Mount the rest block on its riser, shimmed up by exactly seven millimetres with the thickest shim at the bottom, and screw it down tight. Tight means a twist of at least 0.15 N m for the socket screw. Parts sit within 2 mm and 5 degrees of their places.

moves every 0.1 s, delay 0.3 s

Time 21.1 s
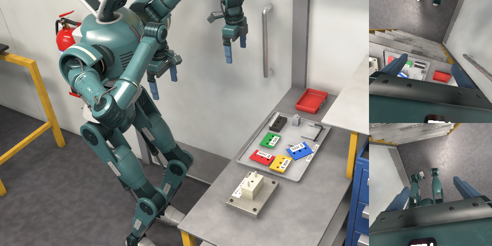C538 R457720587500600499451499413110e419698530 L520715629500600500550500587110e503654700

hold
B501499500
B503496500
B507491500
B510486500
B514482500
B517479501
B519476501
B521472500
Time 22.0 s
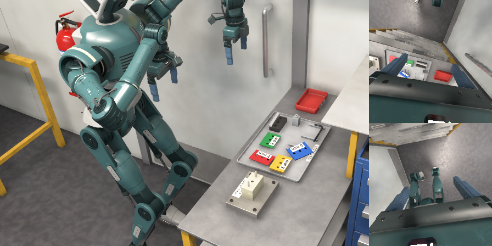C538 R458720583500600499451499413110e420698526 L521715625500600500550500587110e504654696

B524469500
B526466501
B527465501
B528464500
B529463500
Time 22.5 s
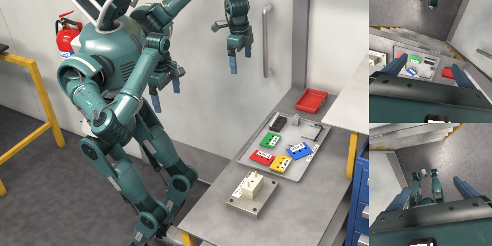C538 R460720565500600499452499413110e422698508 L523715608501600500550500587110e506654679

B529462501
B529462501
B528463500
B527464500
B526466501
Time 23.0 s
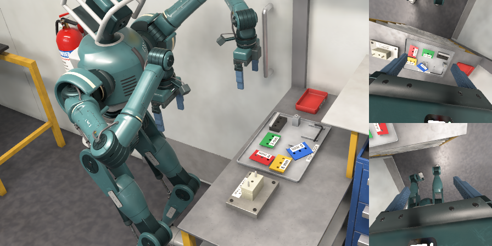C538 R464720540500600499452499412110e426698484 L527715583500600500549500587110e509654654

B525469501
B523471500
B520474500
B517477500
B514481501
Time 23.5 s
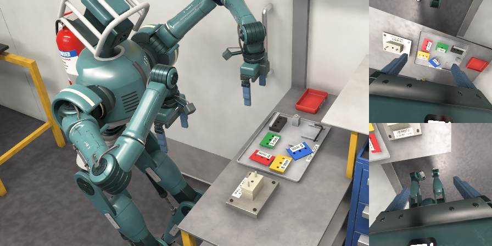C538 R467720518500600499452499412110e430698460 L530715561500600500549500587110e513654630

B511486501
B508490500
B505494500
hold
hold
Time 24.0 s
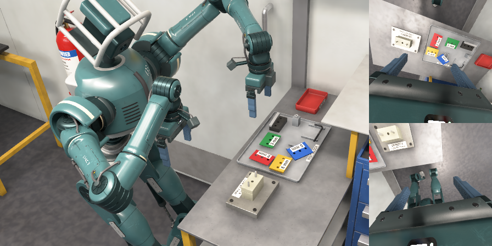C538 R469720502500600499452499412110e432698445 L532715545500600500549499587110e514654616

hold
hold
hold
hold
L500500501500499500500
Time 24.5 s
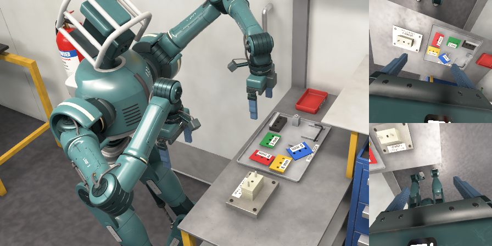C538 R470720500500600499452499412110e432698443 L532715543500600500549500587110e515654614

L500501501500496500500
L500502501500493501500e503504502
L500503502500490501500e505508504
L500504504500487501500e506509505
L499505505500484501500e506510506
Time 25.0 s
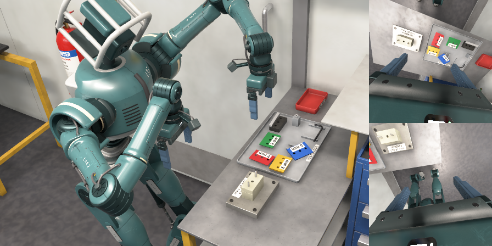C538 R470720500500600499452499412110e432698443 L532715543500600500547500588110e515654614

L500506505500481501500e507511507
L501506506501478502500e507513507
L501506508501475502500e507515509
L501507509500473502500e507516510
L503507510501471501500e507517512
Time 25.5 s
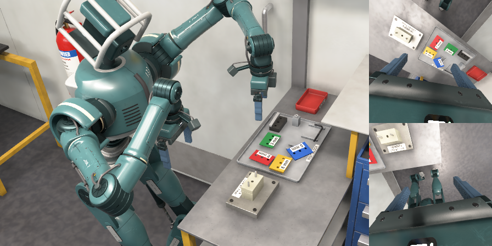C538 R470720500500600499452499412110e432698443 L532717544499600500525500597110e518659617

L504507510501469501500e507518511
L504507511501467501500e506518512
L504507513501466501500e505518513
L505507514501465500500e505519514
L506507514502464500500e504519514
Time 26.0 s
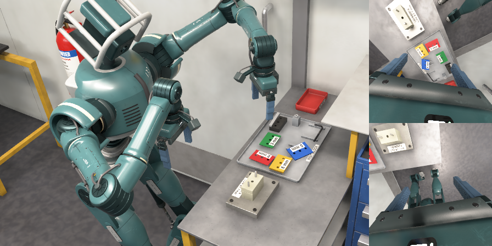C538 R470720500500600499452499412110e432698443 L533721548495600500470499595110e522668623

L507507515502464500500e502518513
L507506516501465500500e501517514
L507505516501466500500e500516514
L507505516502467499500e500515513
L506506516502468499500e499515512
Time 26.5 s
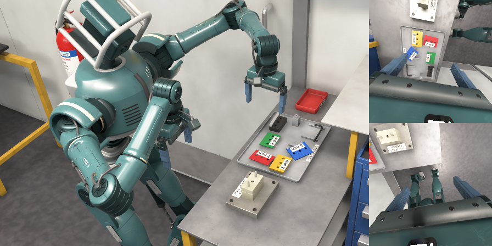C538 R470720500500600499452499412110e432699443 L538725555495600499417497556110e524678630

L506505515501470499500e498512512
L506504515501473499500e498511511
L505503513501476499500e498509509
L504503511501479499500e498508508
L504502510501483499500e499507506
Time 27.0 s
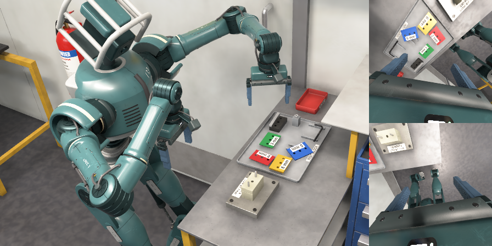C538 R470720500500600499452499412110e432699443 L542728563497600499400497498110e524686637

L503501508501487499500e499505505
L502502506501491499500
L501501503500495500500
L501500501500498500500
L500500500
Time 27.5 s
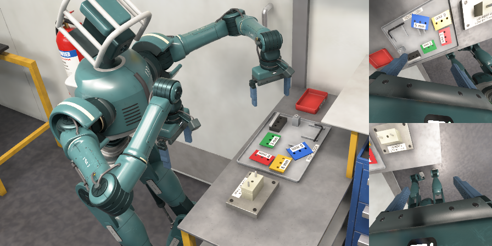C538 R470720500500600499452499412110e432698443 L546729569499600500407499464110e523690641

hold
hold
L503506499500500500478
L506514497501500501500
L511527493502500501500
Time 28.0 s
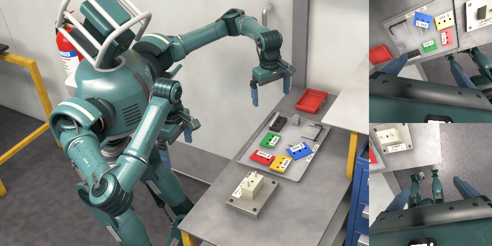C538 R470720500500600499452499412110e432698443 L546729570500600500410500457110e523691642

L515539489502500501500
L520551487503500502500
L523558486503500502500
L522555488503500501500
L518545492502500500500
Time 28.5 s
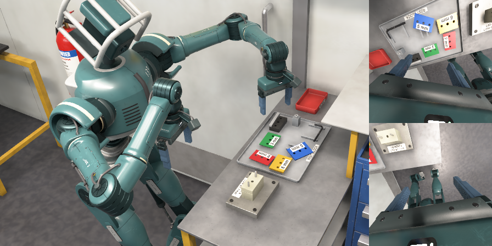C538 R470720500500600499452499412110e432698443 L550741567498600503410500457088e525694638

L512531495501500500500
L507519497501500500500
L504508499
hold
L500500500
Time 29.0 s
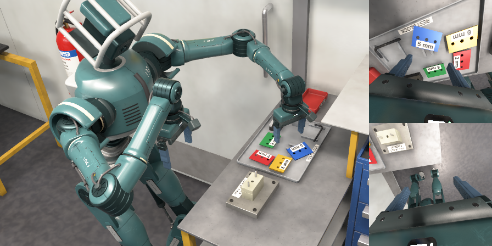C538 R470720500500600499452499412110e432698443 L560767561495600508410499457088e529705626

hold
hold
L503502498
L507505496
L510508494
L512509493
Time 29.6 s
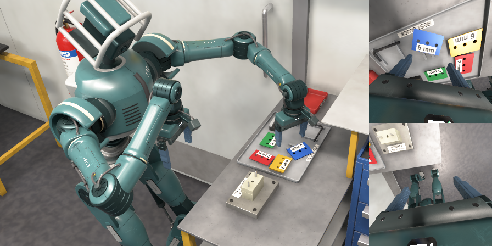C538 R470720500500600499452499412110e432698443 L561769561496600508410500457088e529705624

L511511493500500499500
L509513494500500499496
L505513497
L501512499
L500507500
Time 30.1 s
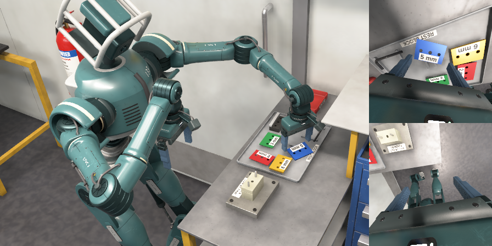C538 R470720500500600499452499412110e432698443 L566772558495600508410499457088e529708618

hold
hold
L500500500500500500483
hold
hold
hold
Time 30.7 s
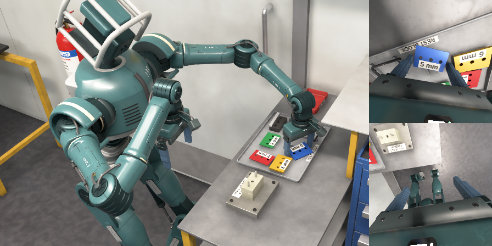C538 R470720500500600499452499412110e432698443 L568778556496600508410500457084e529710616

hold
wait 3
L500494500
L499488501
L491484505
L483483507
